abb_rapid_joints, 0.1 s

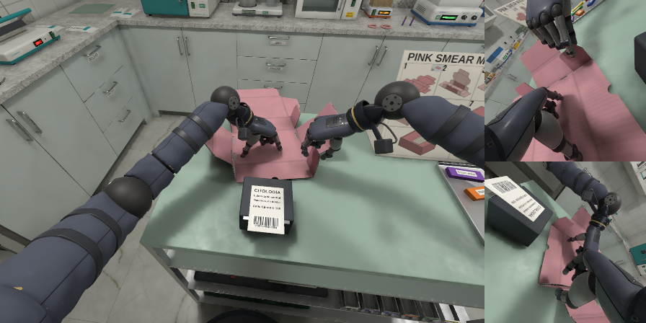R joints 72 58 -73 102 98 -59 -39, 531 -200 945, 13 -2 -99, 25 97 1, 17, tips 15 25 124, 15 70 125, 7 43 72, -10 40 64, -22 40 57. L joints 57 3 -46 65 61 -74 -33, 605 -63 881, 1 0 -100, -28 96 -1, 76, tips 12 15 122, 17 -107 123, 6 -44 73, -10 -41 64, -22 -39 58. Torso joints 672. Base. Head 0 49. Camera 124 0 1381, 66 0 -75, 0 -100 0
T_ROB_R: MoveAbsJ [72.5,57.7,-73.0,101.7,98.2,-59.2,-39.5], vmax, fine, tool0;
T_ROB_R: g_MoveTo 16.5;
T_ROB_R: Set_thumb [15.1,24.7,123.9];
T_ROB_R: Set_index [15.4,69.8,125.4];
T_ROB_R: Set_middle [6.5,42.6,71.9];
T_ROB_R: Set_ring [-9.9,39.6,63.9];
T_ROB_R: Set_little [-21.9,40.2,57.4];
T_ROB_L: MoveAbsJ [56.9,3.5,-46.3,65.3,60.6,-74.2,-32.9], vmax, fine, tool0;
T_ROB_L: g_MoveTo 75.6;
T_ROB_L: Set_thumb [12.2,15.1,121.7];
T_ROB_L: Set_index [16.9,-107.3,123.3];
T_ROB_L: Set_middle [6.1,-43.7,72.9];
T_ROB_L: Set_ring [-9.6,-40.7,64.3];
T_ROB_L: Set_little [-21.6,-39.3,58.0];
Set_torso [671.7];
Set_base [0.0,0.0,0.0];
Set_head [0.1,48.9];

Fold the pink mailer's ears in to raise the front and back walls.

T_ROB_R: MoveAbsJ [75.1,56.8,-71.4,100.3,99.8,-62.8,-39.0], vmax, fine, tool0;
T_ROB_R: g_MoveTo 16.7;
T_ROB_R: Set_thumb [14.7,24.1,123.9];
T_ROB_R: Set_index [14.9,69.8,125.0];
T_ROB_R: Set_middle [6.5,43.1,73.8];
T_ROB_R: Set_ring [-9.9,39.5,65.7];
T_ROB_R: Set_little [-21.6,40.0,58.7];
T_ROB_L: MoveAbsJ [56.1,3.5,-46.4,64.0,60.3,-73.3,-33.6], vmax, fine, tool0;
T_ROB_L: g_MoveTo 60.2;
T_ROB_L: Set_thumb [15.3,9.8,123.7];
T_ROB_L: Set_index [15.1,-102.0,124.6];
T_ROB_L: Set_middle [6.1,-43.7,72.1];
T_ROB_L: Set_ring [-9.7,-40.9,63.7];
T_ROB_L: Set_little [-21.2,-39.2,57.3];
Set_head [0.2,48.8];
